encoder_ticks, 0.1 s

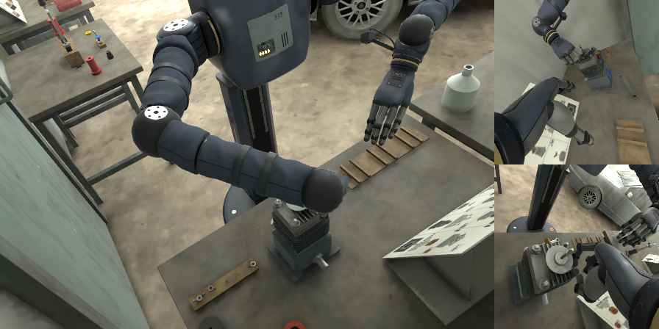R joints 95 35 -106 74 134 -85 -103, 522 -165 207, 1 0 -100, -70 71 -1, 1, tips 8 35 105, 28 58 108, 7 45 70, -10 41 63, -21 40 57. L joints 83 57 -86 126 82 -43 9, 440 75 248, 3 -19 -98, -47 87 -18, 96, tips 15 14 122, 21 -109 123, 4 -109 124, -13 -109 121, -28 -107 100. Torso joints 701. Base. Camera 896 -456 894, -63 25 -74, 52 84 -16
3130,2445,842,2888,3576,1080,880,1,8,35,105,28,58,108,7,45,70,-10,41,63,-21,40,57,2990,2695,1069,3477,2981,1557,2153,96,15,14,122,21,-109,123,4,-109,124,-13,-109,121,-28,-107,100,701,0,0,2048

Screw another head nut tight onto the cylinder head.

3130,2445,842,2888,3576,1080,880,0,13,42,103,24,51,106,7,45,70,-10,41,63,-21,40,57,2990,2694,1069,3477,2981,1557,2153,96,15,15,122,21,-108,123,4,-109,124,-13,-110,121,-28,-107,99,701,0,0,2048
